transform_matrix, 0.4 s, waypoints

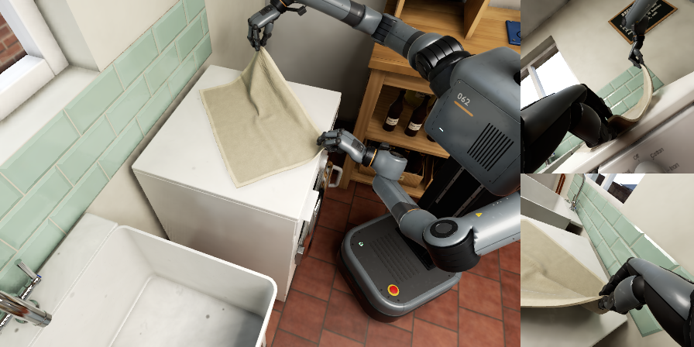R 402 -686 172, 20 1 -98, 98 0 20, 0, tips 16 35 125, 24 50 125, 6 47 125, -14 43 56. L 351 -283 30, 52 -64 -56, -36 43 -83, 11, tips 17 -30 124, 24 -57 125, 6 -59 125, -13 -40 67. Camera 832 294 825, -24 -56 -80, -91 42 -2
right matrix: 0.003 0.980 0.198 0.402 1.000 -0.004 0.007 -0.686 0.008 0.198 -0.980 0.172; gripper: 0.000; thumb: 0.016 0.035 0.125; index: 0.024 0.050 0.125; middle: 0.006 0.047 0.125; ring: -0.014 0.043 0.056
left matrix: -0.771 -0.362 0.523 0.351 -0.636 0.428 -0.642 -0.283 0.008 -0.828 -0.561 0.030; gripper: 0.011; thumb: 0.017 -0.030 0.124; index: 0.024 -0.057 0.125; middle: 0.006 -0.059 0.125; ring: -0.013 -0.040 0.067

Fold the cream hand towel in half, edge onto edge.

right matrix: 0.003 0.980 0.197 0.402 1.000 -0.004 0.007 -0.686 0.008 0.197 -0.980 0.172; thumb: 0.022 0.073 0.108; index: 0.023 0.035 0.117; middle: 0.006 0.033 0.116; ring: -0.013 0.043 0.056
left matrix: -0.771 -0.363 0.523 0.350 -0.636 0.428 -0.642 -0.282 0.009 -0.828 -0.561 0.028; gripper: 0.000; thumb: 0.017 -0.038 0.124; index: 0.023 -0.048 0.124; middle: 0.006 -0.051 0.125; ring: -0.013 -0.041 0.066
